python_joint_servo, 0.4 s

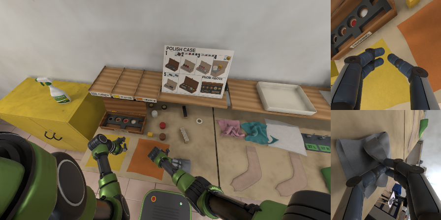R joints -51 14 50 -14 -79 146, 349 -52 844, 0 -86 -50, -3 -50 86, 0, tips 0 -7 144, 12 4 144, -12 4 146. L joints 37 -11 100 28 -102 6, 418 355 929, 57 0 -82, -53 -77 -37, 6, tips 0 12 145, 12 -11 146, -12 -11 146. Torso joints 814. Base. Camera 106 13 1811, 59 8 -80, 14 -99 0
right.servo_j([-0.887, 0.248, 0.871, -0.237, -1.380, 2.556])
right.gripper.move(0.000)
right.move_thumb(0.000, -0.007, 0.144)
right.move_index(0.012, 0.004, 0.144)
right.move_middle(-0.012, 0.004, 0.146)
left.servo_j([0.652, -0.185, 1.745, 0.482, -1.785, 0.105])
left.gripper.move(0.006)
left.move_thumb(0.000, 0.012, 0.145)
left.move_index(0.012, -0.011, 0.146)
left.move_middle(-0.012, -0.011, 0.146)
torso.move(0.814)
base.move(0.000, 0.000, 0.000)

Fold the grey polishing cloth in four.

right.gripper.move(0.039)
right.move_thumb(0.000, -0.029, 0.145)
right.move_index(0.012, 0.028, 0.147)
right.move_middle(-0.012, 0.028, 0.147)
